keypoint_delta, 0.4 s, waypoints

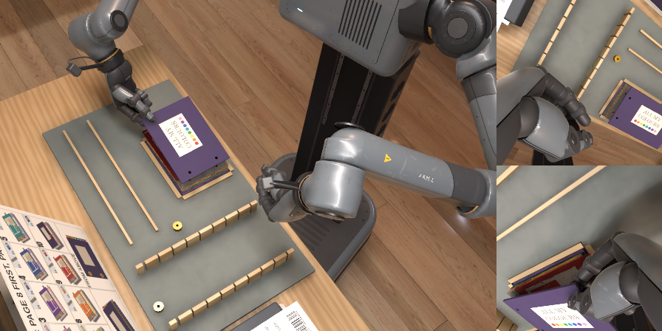R -157 995 784, 78 25 -57, -18 97 18, 0, tips 16 40 124, 24 54 125, 6 54 124, -14 43 56. L 86 834 537, -30 36 88, 5 -92 39, 5, tips 17 -36 124, 24 -58 124, 6 -58 124, -14 -58 121. Camera 1091, 5 83 56, 100 -6 0

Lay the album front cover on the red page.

R504509503497493492499493492t507533483i498481491m500486492r500500500 L500500500t501499500i500501500m500500500r500500500
